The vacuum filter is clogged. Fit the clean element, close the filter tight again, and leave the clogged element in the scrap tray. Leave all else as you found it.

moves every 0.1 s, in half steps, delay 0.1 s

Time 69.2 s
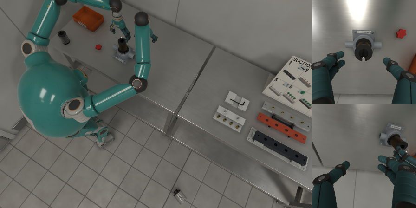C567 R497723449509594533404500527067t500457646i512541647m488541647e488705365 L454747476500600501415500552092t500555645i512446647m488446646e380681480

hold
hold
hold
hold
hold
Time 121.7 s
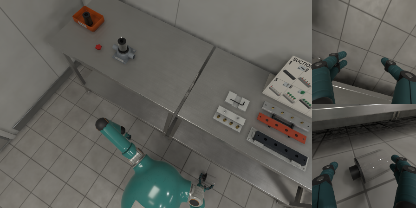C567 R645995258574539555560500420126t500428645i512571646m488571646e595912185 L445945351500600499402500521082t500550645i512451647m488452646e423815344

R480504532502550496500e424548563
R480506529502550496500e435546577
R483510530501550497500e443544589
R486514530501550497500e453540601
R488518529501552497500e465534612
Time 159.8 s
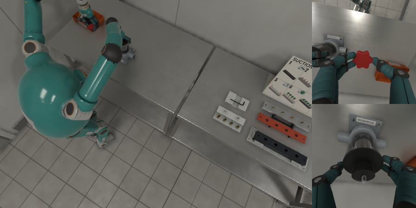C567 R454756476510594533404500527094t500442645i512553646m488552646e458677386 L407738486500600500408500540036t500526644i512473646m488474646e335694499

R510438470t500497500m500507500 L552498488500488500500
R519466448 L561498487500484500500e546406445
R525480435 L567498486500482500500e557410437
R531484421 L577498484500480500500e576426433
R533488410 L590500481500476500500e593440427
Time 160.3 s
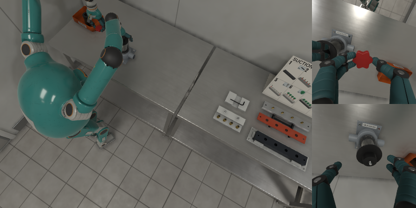C567 R459743464510594534404500527108t500437645i512562646m488562646e463669370 L422738483500600500404500527036t500526644i512473646m488474646e351672485

R535488406 L597498481502474499500e598456423
R535488406 L594496480502476499500e598474426
R534492405 L590500481500478500500e591490430
R533490406e533512403 L577504484499480498500e581502441
R534490408e533522403 L550514489499486498500e554508461
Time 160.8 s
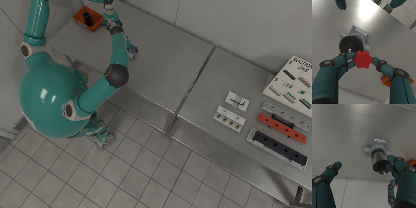C567 R468740438510594534404500527108t500437645i512562646m488562646e472667344 L448737478499600500400499504036t500526644i512473646m488474646e377666466

R535492409e532532404 L526520496e529508482
R531490411e525536406 L509512499502498499500e510504494
R528490421 Le502500499
R522494441
R514496463
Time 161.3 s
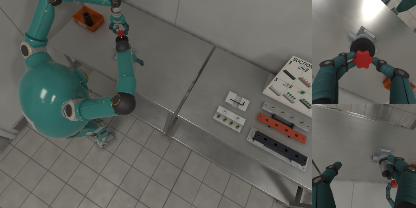C567 R477737415509594534404500527108t500437645i512562646m488562646e477676320 L453740477500600500400500499036t500526644i512473646m488474646e381668464

R506498484
hold
R500500500
hold
L500502500
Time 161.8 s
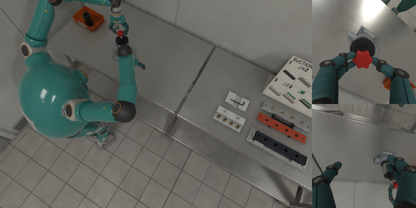C567 R479737412509594533404500527108t500437645i512562646m488562646e477677317 L453740477500600500400500499036t500526644i512473646m488474646e381667464

L502504499
L504508500
L503510501
L500512500
L500512500
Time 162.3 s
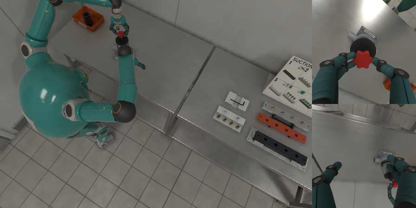C567 R479737412509594533404500527108t500437645i512562646m488562646e477676318 L454742477500600500400500500036t500526644i512473646m488474646e382668464

L500512500
hold
hold
L501504502498530501500
L501504502498562501500
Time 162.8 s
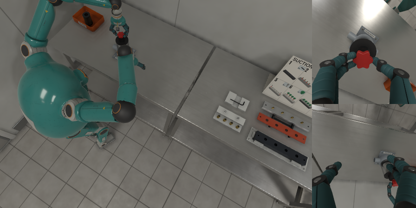C567 R478737411509594533404500527108t500437645i512562646m488562646e477676318 L454743477500600500400500508036t500527644i512474646m488475645e382669465

L501504502500586500500
L502504503500602500500e493526538
L502504503500610500500
L502504503500612500500
L504504502500612500500
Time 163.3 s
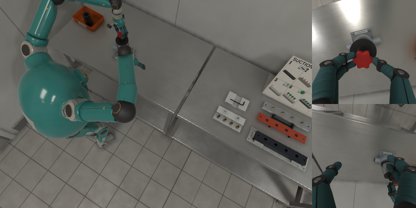C567 R478737411509594533404500527108t500437645i512562646m488562646e477676318 L454743477500600500447500585036t500527644i512474646m488475645e380674473

L504504502498612501500
L504504502498612501500
L504504502499612498500e498518515
L504504502499612498500
L504504502500612500500
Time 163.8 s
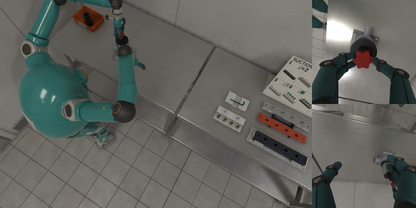C567 R478737411509594533404500527108t500437645i512562646m488562646e477676318 L455743477500600500547500588036t500527644i512474646m488475645e380680478

L504504502500610500500
L504504502499610498500
L503504501499612498500
L503504501500612500500e504516510
L501504502500612500500
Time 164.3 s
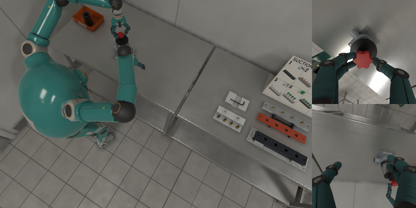C567 R478737412509594533404500527108t500437645i512562646m488562646e477676318 L455744476500600500600500504036t500527644i512474646m488474645e380685482

L501504502500612500500
L502504503498612501500
L502502503498612501500e503516508
L501504502500612500500
L501504502499610498500e500506504
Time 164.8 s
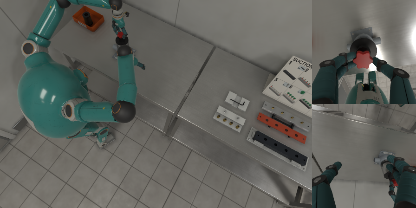C567 R478737411509594533404500527108t500437645i512562646m488562646e477677318 L454744476500600500553500415036t500527644i512474646m488475645e380690485

L502502503499612498500
L502502503500612500500
L500504504500610500500
L500504504500610500500e500514507
L500502504500612500500
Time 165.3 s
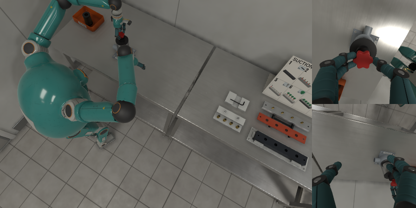C567 R478737411509594533404500527108t500437645i512562646m488562646e477676318 L454744476500600500454500411036t500527645i512474646m488475645e380693487

L500502504500612500500
L500504504500612500500
L500502504500608500500e503512505
L500502504498596501500
L502502503500576500500
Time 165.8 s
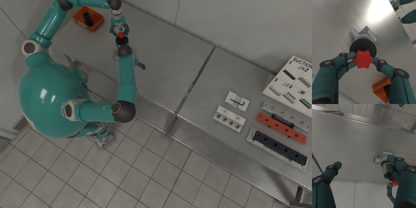C567 R479737411509594533404500527108t500437645i512562646m488562646e477676318 L454744476500600500400500490036t500527645i512474646m488475645e381697489

L502502503500544500500
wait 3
Lt500483495i500515496m500514496
Lt500499500i500501500m500501500
Lt500501500i500499500m500499500
L499504503t500502500i500497500m500497500
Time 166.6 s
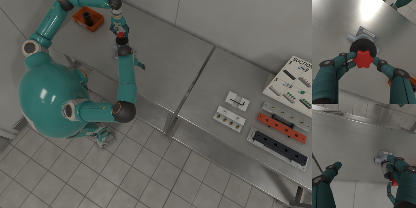C567 R479737411509594533404500527108t500437645i512562646m488562646e477676318 L454744477500600500400500509039t500530645i512473646m488474646e381698489

Lt500503500i500496500m500496500
Lt500505500i500494500m500493500
Lt500505500i500494500
Li500496500
Lm500497501
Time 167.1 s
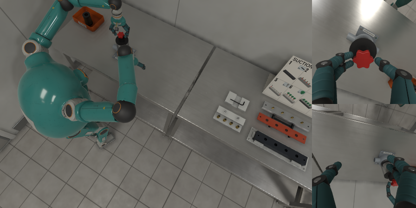C567 R479737412509594533404500527108t500437645i512562646m488562646e477676318 L454744477500600500400500509052t500535645i512465646m488467646e381698489

hold
L500500500500478500500
L500500500500436500500
L502498499500404500500e498484494
L502498499500394500500
L500498500503392501500
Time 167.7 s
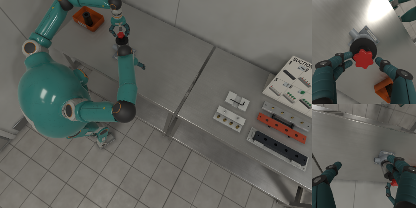C567 R479737412509594533404500527108t500437645i512562646m488562646e477676318 L454744477500600500409500458053t500535645i512465646m488465647e380695488

L500502500501390502500
L502500499500390500500e497482492
L500500500500390500500
L500498500502390499500
L500500500502390499500
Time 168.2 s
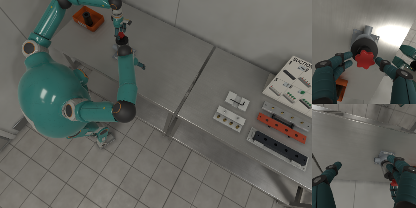C567 R479737412509594533404500527108t500437645i512562646m488562646e477676318 L454744477500600500490500400054t500535645i512465646m488465647e380691486

L500500500500390500500e496480490
L500498500500390500500
L502498499501390502500
L502500499501390502500
L502500499500390500500
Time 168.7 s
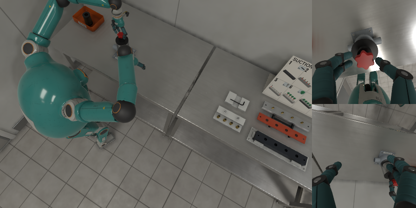C567 R478737412509594533404500527108t500437645i512562646m488562646e477676318 L454744477500600500581500442054t500535645i512465646m488465647e380687484

L500500500500390500500e494478487
L498500501500390500500
L500498500503390501500
L502500499501390502500
L502498499500390500500
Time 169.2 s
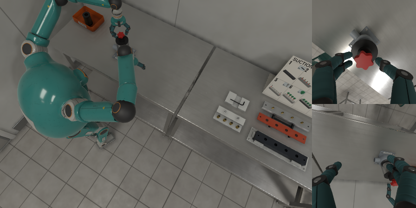C567 R478737412509594533404500527108t500437645i512562646m488562646e477676318 L454744477500600500591500541054t500535645i512465646m488465647e380682480

L500500500500390500500e501478483
L500500500501390502500
L500498500501390502500
L500498500502390499500
L500500500500392500500
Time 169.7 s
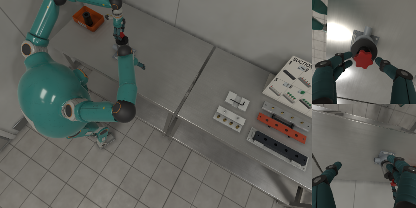C567 R479737412509594533404500527108t500437645i512562646m488562646e477676318 L454743477500600500510500600054t500535645i512465646m488465647e380676475

L502500499501396502500e504480473
L500500500501420502500
L500498500500462500500
L500500500500490500500
hold
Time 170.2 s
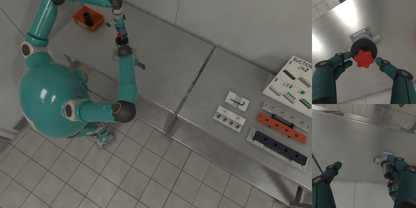C567 R479737411509594533404500527108t500437645i512562646m488562646e477676318 L454743477500600500446500584054t500535645i512465646m488465647e381673472

hold
Lt500492501i500508501m500509500
Lt500489501i500511501m500512500
Lt500499500i500501500m500501500
Lt500493498i500504499m500504499
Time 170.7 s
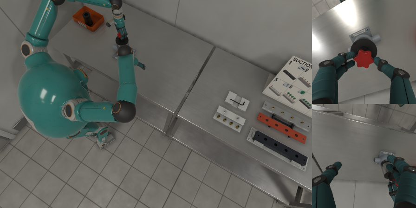C567 R478737412509594533404500527108t500437645i512562646m488562646e477676318 L454743477500600500445500584042t500530646i512471647m488473647e381673472

Lt500479492i500514495m500513495
Lt500467486i500524492m500524492
L501500497500524500500t500467485i500524491m500522492
L501498497499566498500t500465484i500527491m500525491
L501498497499596498500
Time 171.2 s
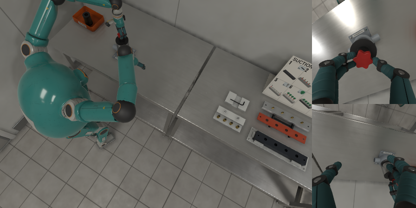C567 R479737412509594533404500527108t500437645i512562646m488562646e477676318 L454743477500600500465500594036t500527644i512473645m488475645e380675473

L501498497500608500500
L501498497500610500500
L501498497497612499500e498516515
L499498498497612499500
L499498498500610500500
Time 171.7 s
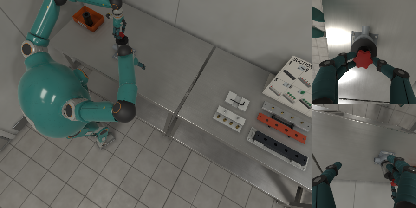C567 R479737412509594533404500527108t500437645i512562646m488562646e477676318 L455743477500600500563500577036t500527644i512473646m488475645e380680478

L497498499500610500500
L497498499499610498500
L497498499499610498500
L497498502500610500500e498514511
L497498502500610500500
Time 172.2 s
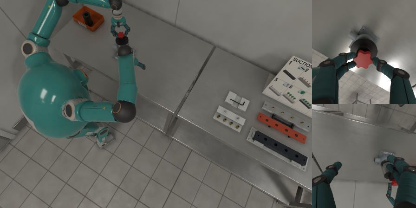C567 R479737412509594533404500527108t500437645i512562646m488562646e477676317 L454744476500600500599500484036t500527644i512474646m488475645e380685483

L498498504500610500500
L498498504498610501500
L498498504498610501500e498514508
L499498506499608498500
L500498504499608498500
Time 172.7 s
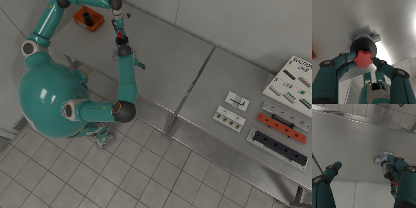C567 R479737411509594533404500527108t500437645i512562646m488562646e477676318 L454744476500600500536500407036t500527644i512474646m488475645e380690485

L500498504500610500500
L500498504500610500500e503512505
L500498504499610498500
L502498503499610498500
L502498503500608500500
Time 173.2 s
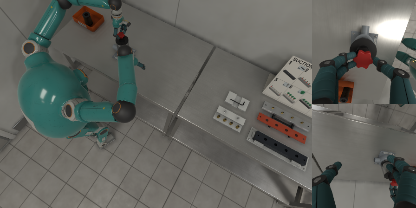C567 R478737412509594533404500527108t500437645i512562646m488562646e477676318 L454744476500600500437500422036t500527644i512474646m488475645e380694488

L502498503498604501500e501508502
L504498502498580501500
L503496501500538500500
L503496501500510500500
hold
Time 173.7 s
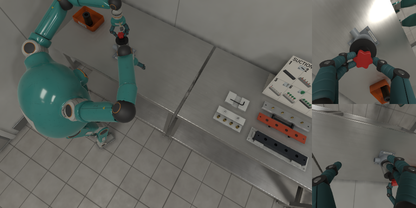C567 R478737412509594533404500527108t500437645i512562646m488562646e477676318 L454744476500600500405500469036t500527644i512474646m488475645e381696488

hold
Lt500482494i500514496m500513496
Lt500501500i500501500m500501500
Lt500501500i500499500m500499500
Lt500502500i500497500m500497500
Lt500502500i500496500m500496500
L500500500t500504500i500494500m500493500
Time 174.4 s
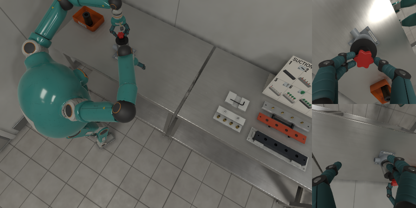C567 R479737412509594533404500527108t500437645i512562646m488562646e477676318 L454743476500600500405500468043t500532645i512471646m488472646e381695488

Lt500505500
Lt500503501m500495501
Li500498501
hold
L500500500500476500500m500499500
L500500500500436500500
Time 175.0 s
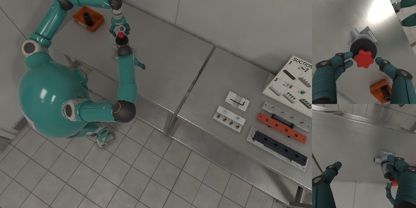C567 R479737412509594533404500527108t500437645i512562646m488562646e477676318 L454743476500600500406500466053t500536646i512465647m488466647e381695488

L500500500500406500500
L500500500502394499500
L500498500503390501500e497482492
L500498500500390500500
L500500500500390500500
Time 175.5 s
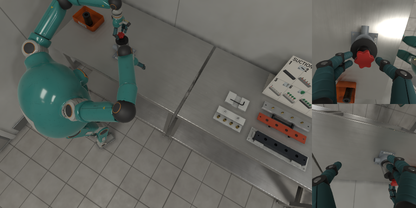C567 R479737412509594533404500527108t500437645i512562646m488562646e477676318 L454743476500600500470500405054t500536646i512465647m488465646e380692487

L500500500500390500500e497482492
L500500500500390500500
L500500500501390502500
L500500500503390501500
L502500499502390499500e497478488
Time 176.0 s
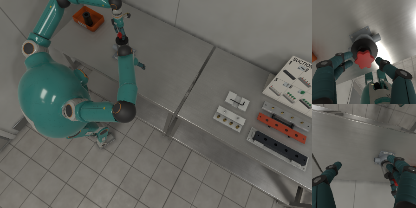C567 R479737412509594533404500527108t500437645i512562646m488562646e477677318 L454743476500600500567500426054t500536646i512465647m488465646e380688484

L500500500500390500500
L500498500500390500500
L500500500500390500500
L500500500501390502500
L500500500501390502500e503478482
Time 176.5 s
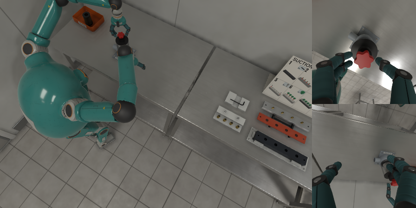C567 R479737412509594533404500527108t500437645i512562646m488562646e477676318 L454743476500600500598500522054t500536646i512465647m488465646e380683481

L500500500502392499500
L500500500502392499500
L500500500500390500500
L500498500500390500500
L500500500501390502500e502480477
